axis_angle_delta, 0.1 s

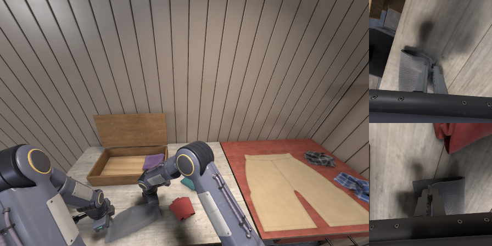R 393 137 49, 0 0 -100, -94 -34 0, 7. L 318 344 52, 0 0 -100, 94 33 0, 9. Base. Camera 61 -5 796, 83 -6 -56, -8 -100 0

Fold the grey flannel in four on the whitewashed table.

right position: 0.2 0.0 -0.7; rotation: -0.06 -1.00 0.05 0.2; gripper: 0.7
left position: 0.2 0.1 -1.3; rotation: 0.31 -0.83 -0.46 0.1; gripper: 0.5
base: 0.0 0.0 0.0
